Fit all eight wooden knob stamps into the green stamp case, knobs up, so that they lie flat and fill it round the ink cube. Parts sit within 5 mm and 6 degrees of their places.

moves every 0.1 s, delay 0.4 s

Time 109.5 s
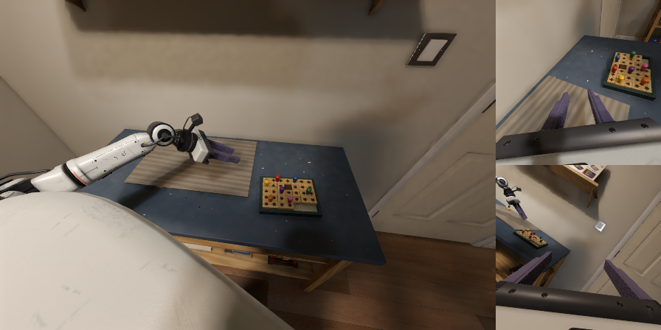C545 R616575231493507600591459509128e556597142 L484614374567564537547502412046e389576294 E533546

L456501522499483502500
L456501522499482502500
L456502522499482501500
L455502522499482501500
L455502522499482501500
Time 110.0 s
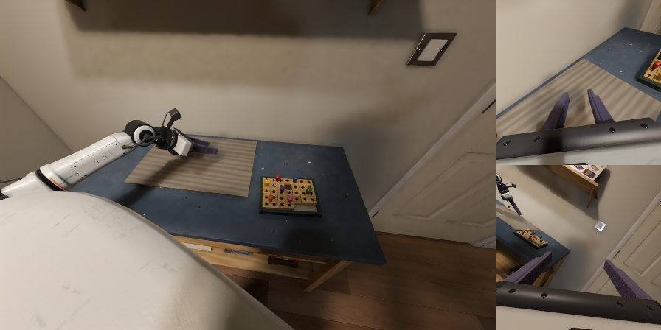C545 R616575231493507600591459509128e556597142 L460614386550567555573502432046e384574287 E533546

L456501522499483501500
L456501522499483501500
L456500522498482501500
L458500521498482501500
L460501519499484501500
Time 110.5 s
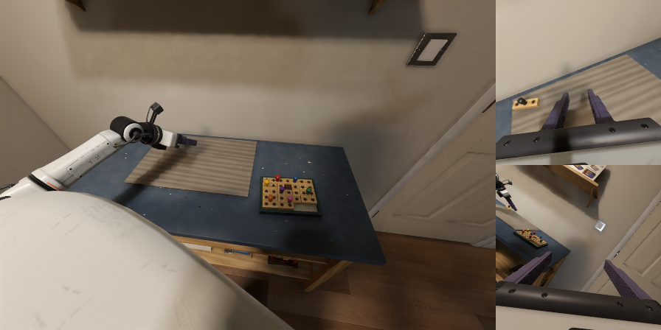C545 R616575231493507600591459509128e556597142 L438615396530569566590501457046e384577284 E533546

L465501516499486501500
L474501512499489501500
L480500510500492500500
L481500509500493500500
L486499506500494501500
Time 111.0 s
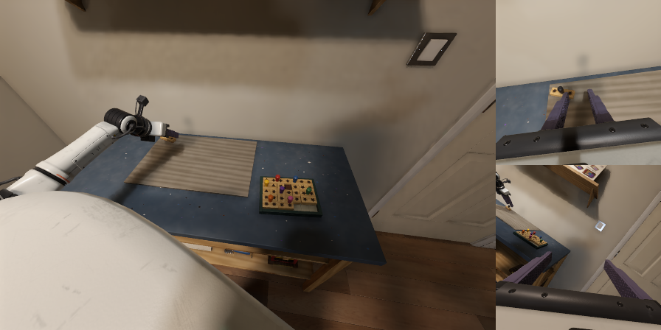C545 R616575231493507600591459509128e556597142 L414615407507571570599502488046e386577288 E533546

L494499503
hold
hold
hold
hold
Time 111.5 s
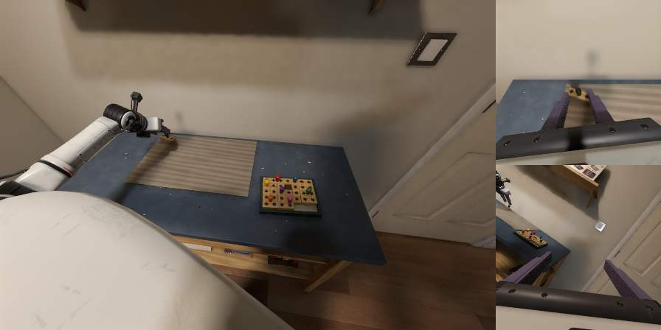C545 R616575231493507600591459509128e556597142 L402615413496572570600502504046e388576292 E533546

L500506506
L500513513
L500515516
L500515515
L500512511
L500507507
L500503503
